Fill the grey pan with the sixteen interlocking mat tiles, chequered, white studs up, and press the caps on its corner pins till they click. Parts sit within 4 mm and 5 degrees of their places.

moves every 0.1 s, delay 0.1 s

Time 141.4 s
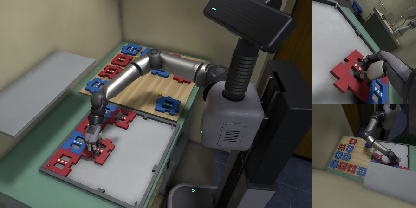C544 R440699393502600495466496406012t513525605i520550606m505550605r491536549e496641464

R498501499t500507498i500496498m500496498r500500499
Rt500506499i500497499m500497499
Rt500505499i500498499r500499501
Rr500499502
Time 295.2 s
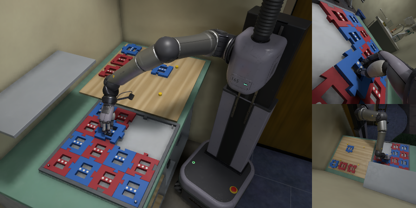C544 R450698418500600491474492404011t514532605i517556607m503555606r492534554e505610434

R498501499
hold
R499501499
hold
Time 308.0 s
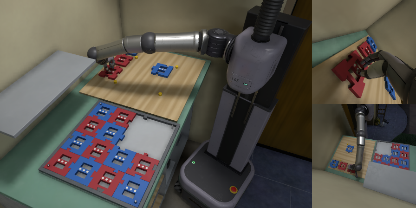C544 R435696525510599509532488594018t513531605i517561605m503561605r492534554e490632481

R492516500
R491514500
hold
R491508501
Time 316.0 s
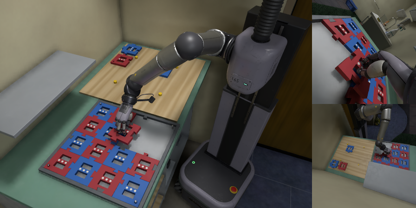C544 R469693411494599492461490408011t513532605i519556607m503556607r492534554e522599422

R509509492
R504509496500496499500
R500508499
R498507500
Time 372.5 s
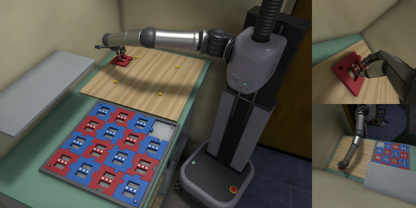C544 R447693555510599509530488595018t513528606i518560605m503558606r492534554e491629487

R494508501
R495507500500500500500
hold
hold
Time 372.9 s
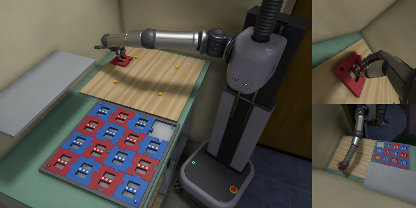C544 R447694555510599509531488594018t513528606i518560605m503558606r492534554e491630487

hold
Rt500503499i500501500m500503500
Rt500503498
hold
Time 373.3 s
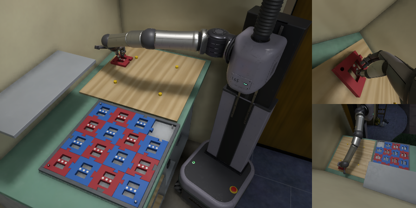C544 R447694555510599509531488594017t513530605i518561605m503560606r492534554e491630487

hold
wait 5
R497508502
R499512502500501499500
R499516502
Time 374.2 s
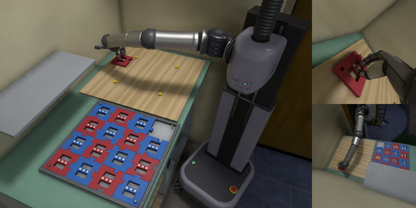C544 R448695555510599509531488594017t513531604i518561605m503561606r492534554e491630487

R498518502
R496517501
R495515501
Rt499500500
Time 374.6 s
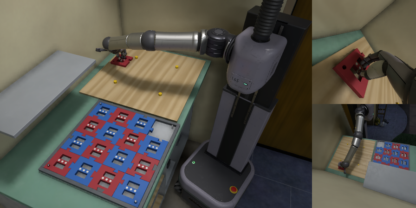C544 R448699555510599509532488594018t513530604i518561605m503561606r492534554e491633488

Rt499501500
Rt499503500
Rt499504499
Rt500505498
Rt500506498
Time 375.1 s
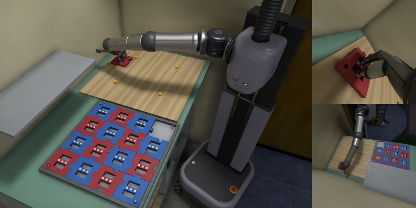C544 R448699555510599509532488594017t512532604i518561605m503561606r492534554e491633488

R496505502t501505498
Rt502503498
Rt503500500i500493500m500493499
Rt504509498i500494501
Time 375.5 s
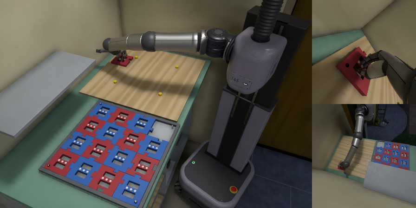C544 R449700555510599509532488594014t513534603i518561605m503561606r492534554e491633488

Ri501494501m500492500
Ri501493500m500492499
Rt502509497i500491499m500491499
Rt501509497m500491498
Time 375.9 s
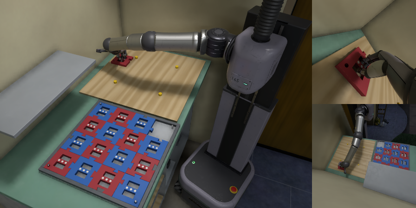C544 R449699556510599509532488594011t515534604i519558607m503557607r492534554e491633488

Rt500510496
Rt499511496
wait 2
R494501500
R494496500
R493490500
R495485500500499499500
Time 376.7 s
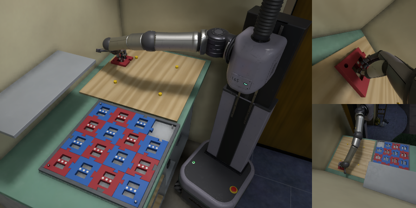C544 R448698555510599509532488594011t514533605i519557607m503556607r492534554e491632488

R496486498500496499500
R498489495500493499500
R499493491500488500500
R501494487500485500500
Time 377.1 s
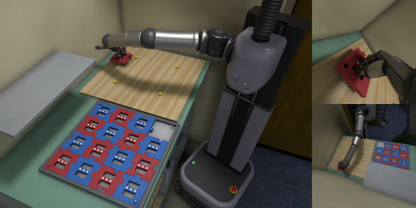C544 R448693555510599509529488595011t514533605i519557607m503556607r492534554e490628485

R502495483500481500500
R503496480501479500500
R503497478501477500500
R502498476501476500500
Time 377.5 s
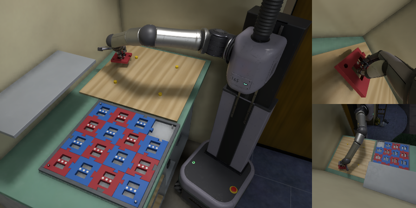C544 R450691549507599511507488599011t514533605i519557607m503556607r492534554e490617472

R502498475500476499500
R502499473500476499500
R502500472500477500500
R502500470500477500500
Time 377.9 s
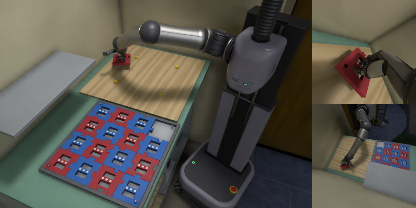C544 R451689541504599513480488597011t514533605i519557607m503556607r492534554e492609465

R502500469499477500500
R502501468499476500500
R502502467499476500500
R503503465500476500500
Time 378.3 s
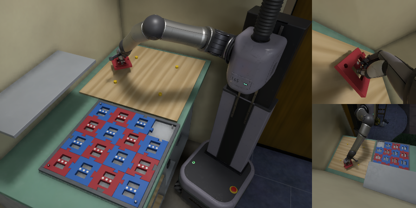C544 R452689531500599514455488589011t514533605i519557607m503556607r492534554e496601461

R504503464500476500500
R506503463500476500500
R507502463499477500500
R508502464499477499500
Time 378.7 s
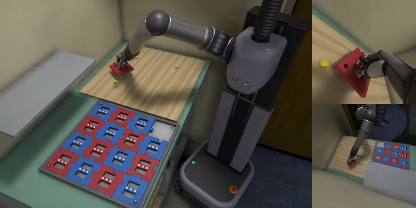C544 R454689519496599513433488573011t514533605i519557607m503556607r492534554e499596457

R507502463499477499500
R507503462499476499500
R508502461499476500500
R510501461499476500500
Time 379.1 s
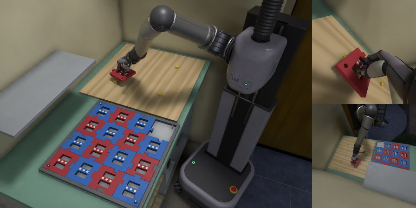C544 R457689507494599511416489554011t514533605i519557607m503556607r492534554e502591455

R510502460500476500500
R509502459500476500500e516488481
R510502458500476500500e517489480
R512502458499476500500e518488481
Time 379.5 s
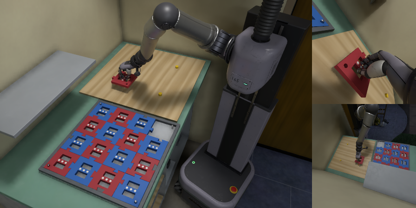C544 R461689494490599509405488529011t514533605i519557607m503556607r492534554e505588451

R515501459499476499500
R516501459499476499500
R516501459499477499500
R516501459499477500500
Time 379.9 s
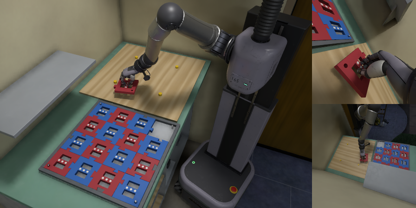C544 R466689480489599506401489503011t514533605i519557607m503556607r492534554e509586447

R517501459499476500500
R519501459499476500500
R520501459500476499500
R521501459500476499500
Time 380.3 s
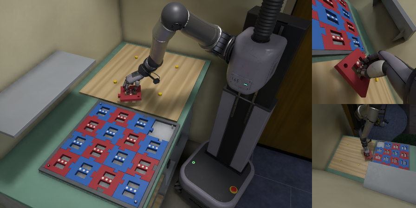C544 R471689469488599502403488480011t514533605i519557607m503556607r492534554e511585445

R521502460500476499500
R523503460499476499500
R524503461499476499500e522494480
R524503461499476499500e524494479
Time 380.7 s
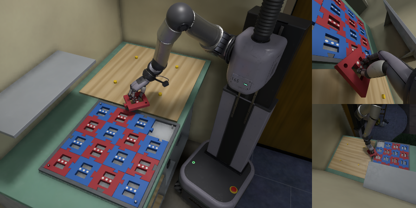C544 R480689454488599499413489452011t514533605i519557607m503556607r492534554e516584439

R525503462499476499500e525494480
R525503463499477499500e524493483
R524502464500476499500e525492485
R518502472500481499500e522492488
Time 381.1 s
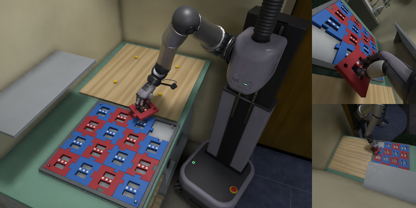C544 R488690441490599495429489431011t514533605i519557607m503556607r492534554e521584434

R510502483e518493493
hold
hold
hold
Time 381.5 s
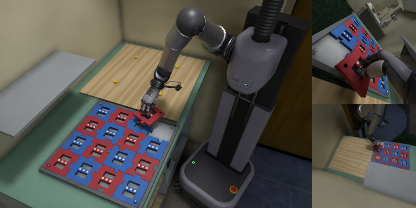C544 R492690436491599494439490422011t514533605i519557607m503556607r492534554e523584433

hold
R499502499
Re506494495
Re502494493
R498502500e497494491
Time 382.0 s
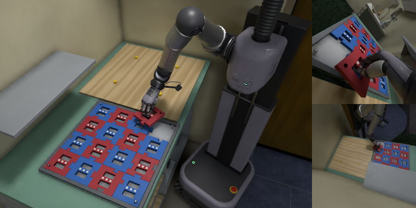C544 R493690436491599494439490422011t514533605i519557607m503556607r492534554e522584432

Re495494490
Re494494490
Re494494491
Re495494491
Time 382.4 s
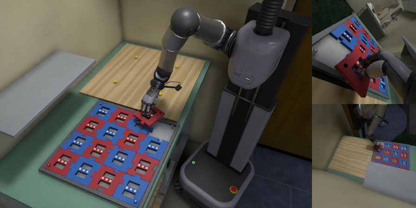C544 R493690436491599494439490422011t514533605i519557607m503556607r492534554e517584430

R498501500e497494492
Re498493493
Re500493494
R499501500
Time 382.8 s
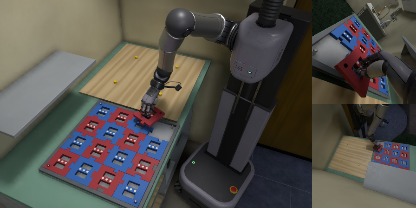C544 R492690436491599494439490422011t514533605i519557607m503556607r492534554e513584429

hold
hold
hold
R501501495499497500500
R504502491499494500500
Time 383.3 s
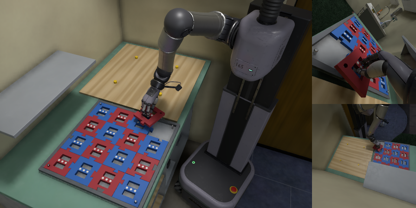C544 R493690436491599494439490422011t514533605i519557607m503556607r492534554e513584429

R508502485499490500500
R512502482499488500500
R516502478498485500500
R519501476498484500500
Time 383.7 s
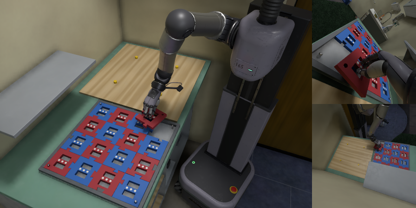C544 R496690431491599492447489416011t514533605i519557607m503556607r492534554e515584427

R521502477498483499500
R520502480498485499500
R517506485498487499500
R512510490498490499500
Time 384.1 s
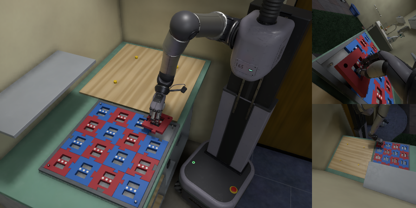C544 R502690424493599489462488409011t514533605i519557607m503556607r492534554e518584425

R507511494
R503510498
R500507499500499500500
R499506501
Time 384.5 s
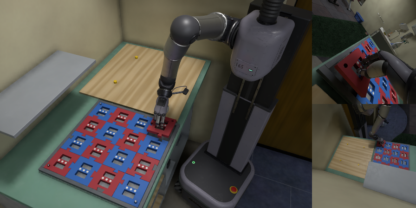C544 R506693422495599487470486406011t514533605i519557607m503556607r492534554e517587423

hold
hold
hold
hold
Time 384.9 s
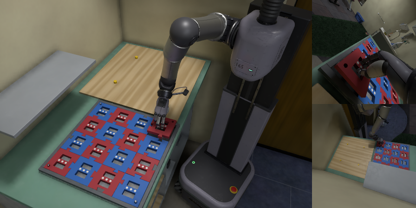C544 R506694422495599488470487406011t514533605i519557607m503556607r492534554e517588423

R498502499
R498503498
R497505498
R498505499
hold
R498503500
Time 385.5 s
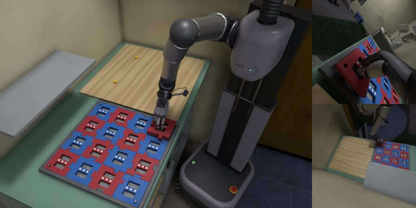C544 R506695422495599488470487406011t514533605i519557607m503556607r492534554e517589423

hold
hold
hold
R499502499499500499500
R499502498
